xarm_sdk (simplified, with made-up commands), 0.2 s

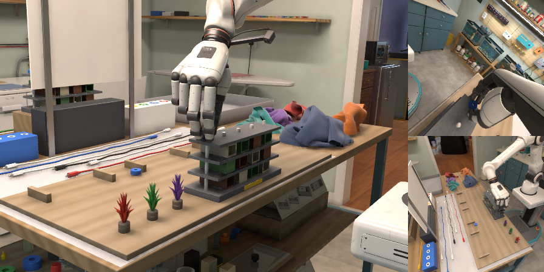R 521 173 1012, 2 0 -100, -28 96 0, 24, tips 21 43 177, 34 88 179, 9 88 178, -14 57 94, -30 56 85. Base. Camera -74 975 1233, 59 -78 -23, -79 -61 3
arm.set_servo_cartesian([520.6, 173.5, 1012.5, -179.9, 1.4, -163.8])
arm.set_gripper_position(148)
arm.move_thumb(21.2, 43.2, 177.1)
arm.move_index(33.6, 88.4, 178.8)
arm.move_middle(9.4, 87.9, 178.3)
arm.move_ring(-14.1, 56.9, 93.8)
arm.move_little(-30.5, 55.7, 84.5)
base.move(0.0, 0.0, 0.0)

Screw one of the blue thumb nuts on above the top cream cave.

arm.set_servo_cartesian([520.3, 173.6, 1011.3, -179.9, 0.2, -159.3])
arm.set_gripper_position(27)
arm.move_thumb(21.2, 49.2, 176.1)
arm.move_index(33.6, 87.4, 177.8)
arm.move_middle(9.4, 85.9, 177.3)
arm.move_ring(-14.1, 56.8, 93.8)
arm.move_little(-30.2, 55.7, 84.6)
base.move(-0.1, 0.0, 0.0)
